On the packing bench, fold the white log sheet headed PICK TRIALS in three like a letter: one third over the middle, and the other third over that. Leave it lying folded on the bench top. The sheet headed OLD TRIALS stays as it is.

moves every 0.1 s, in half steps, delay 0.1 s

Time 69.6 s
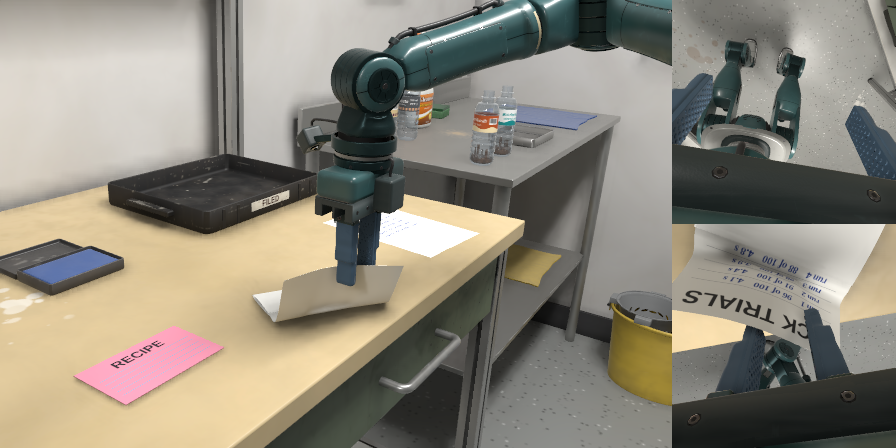C519 R511574416500600500554500584034e579498444 L528494308500600500482500598110e560453242

R497454499500500500540
R495448503500494500540
R492464506500470500540
R489486510497444499540
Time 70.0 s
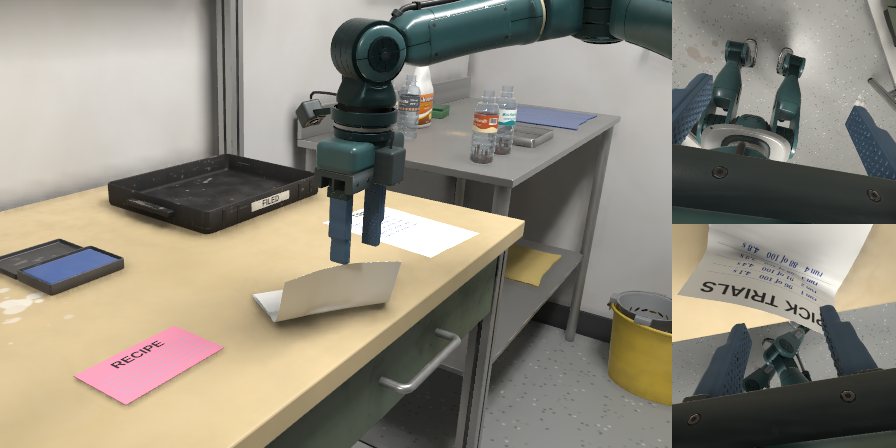C519 R511565417499600500553500585062e580496444 L528494308500600500482500598110e560453242

R486498512497430499533
R484504513497426499500
R484506513497426499500
R484508513497428499500
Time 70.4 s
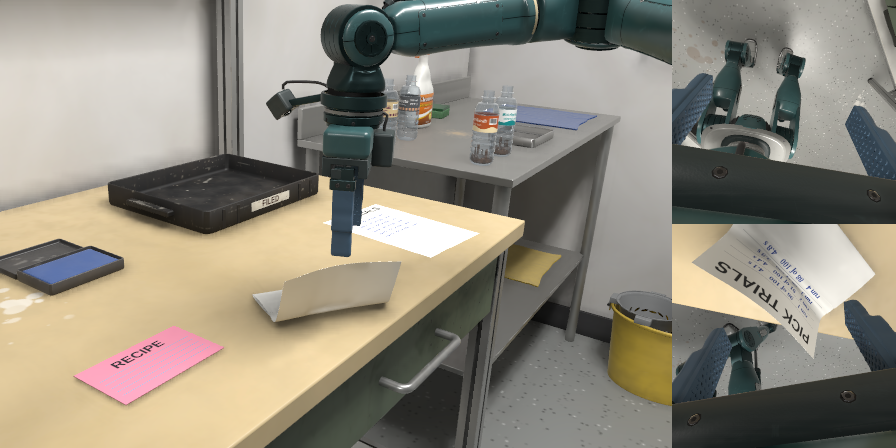C519 R508563419500600498508502600098e578499444 L528494308500600500482500598110e560453242

R486508512498442501500
R491506509498458501500
R496502505500478500500
R498500501500494500500
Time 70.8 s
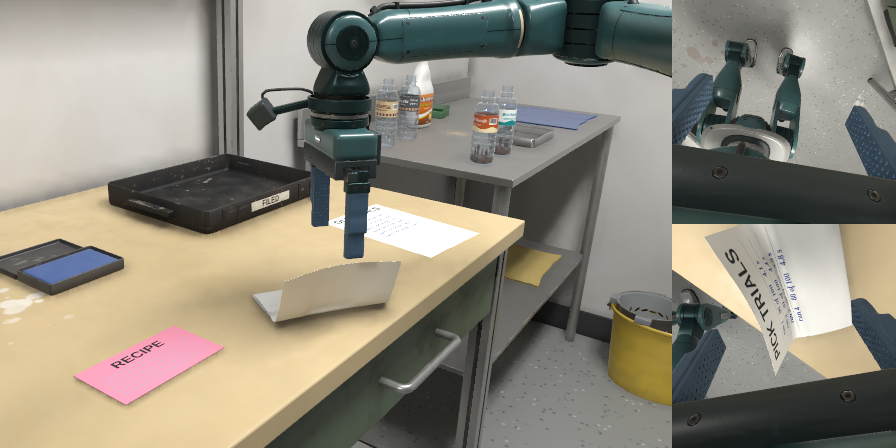C519 R505565421501600497464504593104e576503444 L528494308500600500482500598110e560453242

hold
hold
R500522500497498499503
R498546501496496497500
